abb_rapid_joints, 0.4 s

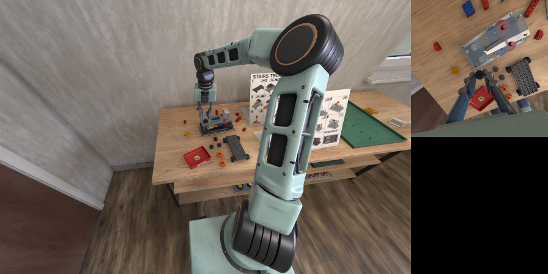R joints 29 37 51 90 -31 67 -142, 553 47 131, 0 0 -100, -18 -98 0, 23. Torso joints 230. Base. Head -8 48. Camera -2 124 604, 66 -9 -74, -14 -99 0
MoveAbsJ [29.4,37.2,50.8,90.2,-30.7,67.2,-142.1], vmax, fine, tool0;
g_MoveTo 23.1;
Set_torso [229.7];
Set_base [0.0,0.0,0.0];
Set_head [-7.9,47.9];

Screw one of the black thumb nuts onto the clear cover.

MoveAbsJ [28.8,40.5,52.7,86.5,-33.7,69.4,-154.0], vmax, fine, tool0;
g_MoveTo 10.3;
Set_head [-7.8,47.8];
